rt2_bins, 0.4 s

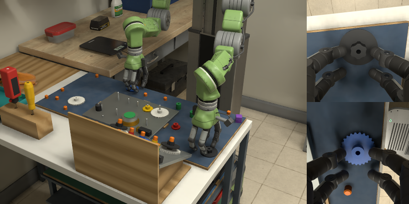R 396 -82 32, 0 1 -100, -99 -12 0, 31, tips 19 -23 147, 18 23 146, -18 22 146, -18 -22 147. L 569 364 30, 0 0 -100, 100 -1 0, 32, tips 18 24 146, 18 -24 146, -18 -25 146, -18 25 146. Base. Camera 1470 883 793, -67 -54 -50, -63 78 -1

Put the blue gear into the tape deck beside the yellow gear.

0 128 128 128 128 128 128 193 128 128 128 128 128 128 128 128 128 128 128 128 128 128 128 128 128 128 247 128 118 128 128 136 125 128 128 128 128 128 128 128 128 128
